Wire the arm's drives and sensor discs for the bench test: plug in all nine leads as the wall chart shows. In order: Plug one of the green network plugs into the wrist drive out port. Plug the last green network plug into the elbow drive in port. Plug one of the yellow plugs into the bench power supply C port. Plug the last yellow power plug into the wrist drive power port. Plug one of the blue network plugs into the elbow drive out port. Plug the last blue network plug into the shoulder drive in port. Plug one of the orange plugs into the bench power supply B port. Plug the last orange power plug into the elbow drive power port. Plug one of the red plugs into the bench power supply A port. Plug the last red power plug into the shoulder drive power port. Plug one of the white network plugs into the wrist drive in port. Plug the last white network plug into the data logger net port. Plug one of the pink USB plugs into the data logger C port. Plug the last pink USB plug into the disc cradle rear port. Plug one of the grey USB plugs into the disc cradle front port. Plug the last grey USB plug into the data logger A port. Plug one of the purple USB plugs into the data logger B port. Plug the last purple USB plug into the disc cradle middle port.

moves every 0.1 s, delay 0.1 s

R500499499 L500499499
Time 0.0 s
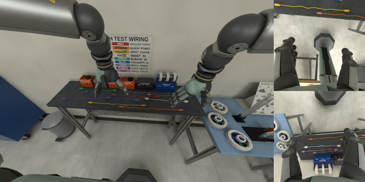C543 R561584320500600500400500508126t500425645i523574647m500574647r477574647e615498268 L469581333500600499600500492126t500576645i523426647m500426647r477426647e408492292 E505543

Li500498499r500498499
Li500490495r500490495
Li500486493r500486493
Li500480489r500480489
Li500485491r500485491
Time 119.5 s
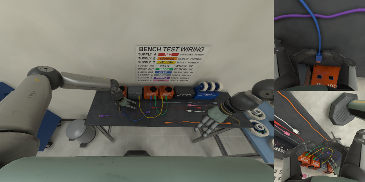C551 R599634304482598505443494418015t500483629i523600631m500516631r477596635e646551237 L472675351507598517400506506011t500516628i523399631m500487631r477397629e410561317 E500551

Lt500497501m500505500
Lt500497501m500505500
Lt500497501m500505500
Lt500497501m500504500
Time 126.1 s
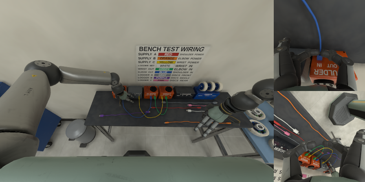C551 R599634305482598505443494418015t500483629i523600631m500516631r477596635e646551237 L471667361504597524400503505000t500511629i523418643m500494630r477418643e412556318 E500551

hold
Lt500493496i500502501m500511493r500503502
Lt500494497m500510494
Lt500493496m500511493
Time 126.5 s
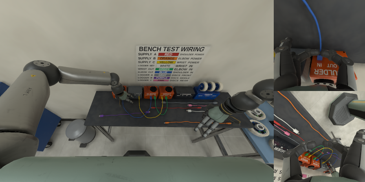C551 R599634304482598505443494418015t500483629i523600631m500516631r477596635e646551236 L471666361504597525400503505000t500511629i523421645m500494631r477421645e411556317 E500551

R498499499t500498500m500502500 Lr500501500
R494502500500497500500 Lt500496497i500494497m500507495r500493497
R489506501500494500500 L499498497t500501499i500484490m500497498r500484491
R481511503500489500500 L499492497498500499500t500505500i500483490m500491500r500483490
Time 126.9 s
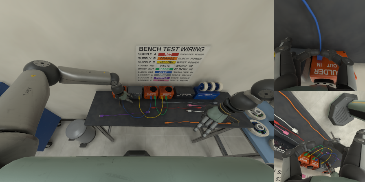C551 R598634305482598505445494417018t500482629i523600631m500517631r477596635e646551237 L471666361504597525400503505000t500511629i523419644m500494631r477419644e411555318 E500551

R473515505500485500500 L497485496495501498500t500506500i500487491m500490500r500487491
R469518507500483500500 L490478488495504498500i500489491r500488491e485482495
R468519507500482499500 L482474478496508499500i500495496r500491493
R467519507500482500500 L474474469497511499500t500501500i500493494m500499500
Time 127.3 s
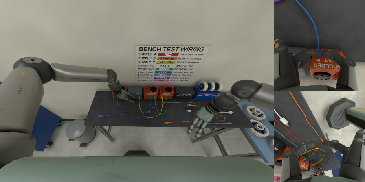C551 R587642307481598500465494406019t500481629i523600631m500517631r477596635e644551249 L469659357507598519401505510014t500517629i523404635m500485630r477402633e407552316 E500551

R468519506500482500500 L469478465499513500500
R468521506501482500500 L463481464500515500500
R469523506501482500500 L460484467500515500500
R470526507500482500500e479510542 L458486469499515500500e459490464
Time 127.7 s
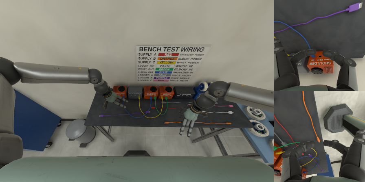C551 R573652310482598495492494401019t500481629i523600631m500518631r477596635e640553267 L455650343511598516405506530015t500517629i523398630m500484631r477398630e390544306 E500551

R471526506500484500500e477510539 L457488471499515500500e463491461
R479520504501488500500 L457489471499515500500e464497457
R487512502501492500500 L457488470499516500500e463506451
R494505500 L457487470500516501500e467509449
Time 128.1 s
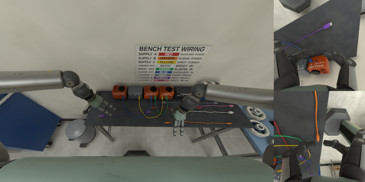C551 R563661313484598492514494401019t500481629i523600631m500518631r477596635e632557282 L437644330515598512414507551015t500517629i523398630m500484631r477398630e372540288 E500551

R498502499500499500500 L456488469500516501500e472507447
L457488470500516501500e477509446
L458488472499515501500
L458488472499515501500
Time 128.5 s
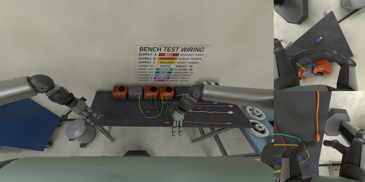C551 R562663314484598491516494401019t500481629i523600631m500518631r477596635e630558286 L418640318517598509429506570015t500517629i523398630m500484631r477398630e359545264 E500551

L461489474499514500500
L471492480500511500500
L481494487500507501500
L491497494
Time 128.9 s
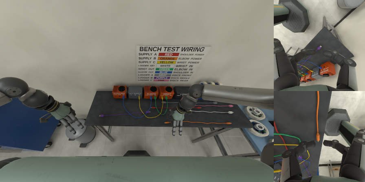C551 R562662314484598491516494401019t500481629i523600631m500518631r477596635e630558286 L404636308519598506443506582015t500517629i523398630m500484631r477398630e355551244 E500551

hold
hold
hold
hold
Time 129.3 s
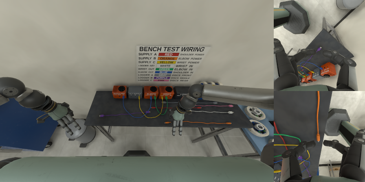C551 R562663314484598491516494401019t500481629i523600631m500518631r477596635e630558285 L402635308518598505444506583015t500517629i523398630m500484631r477398630e354552241 E500551

hold
L501499499
R501500499 L502499499
hold
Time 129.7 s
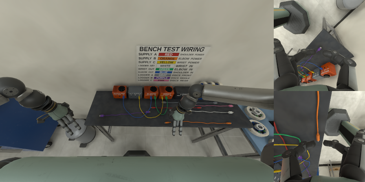C551 R562663314484598491515494401019t500481629i523600631m500518631r477596635e630558285 L402635308518598505444506583015t500517629i523398630m500484631r477398630e355552242 E500551

R501499499
R501499499
hold
R501504499t500502500i500502498m500499500r500507494
R502511499500502500500t500504498i500501499m500494497r500505495
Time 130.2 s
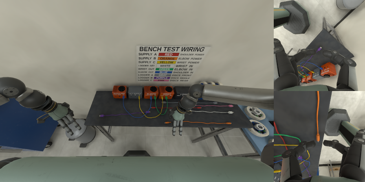C551 R562663314484598491515494401019t500481629i523600631m500518631r477596635e630558285 L403635307518598505444506583015t500517629i523398630m500484631r477398630e355552242 E500551

R502518499501504501500t500502500i500502498m500499500r500506495
R502522499501504501500t500504499i500501499m500495498r500503498
R502520499500503500500t500499501i500504496m500502501r500504496
R501514499i500504496
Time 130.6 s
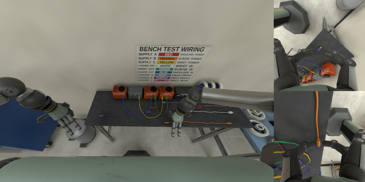C551 R563670314483598493511494401013t500484628i523599632m500514630r477600632e630562285 L402635307518598505444506583015t500517629i523398630m500484631r477398630e355552242 E500551

R500508499i500504496
R500503499i500502498m500501501
hold
hold
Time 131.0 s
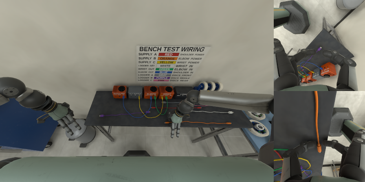C551 R563674314483598492510494401015t500483628i523598633m500516630r477602629e629564286 L403635307518598505444506583015t500517629i523398630m500484631r477398630e355552242 E500551

Ri500502498
Ri500505496
R501500500t500499501
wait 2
Rt500498501i500502498
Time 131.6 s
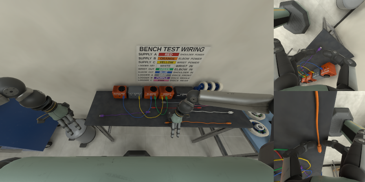C551 R563674314483598493510494401015t500483628i523601631m500516631r477602629e629564286 L403635308518598505444506583015t500517629i523398630m500484631r477398630e355552242 E500551

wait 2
R500502499t500498502i500503498
R500503499
Ri500502498
hold
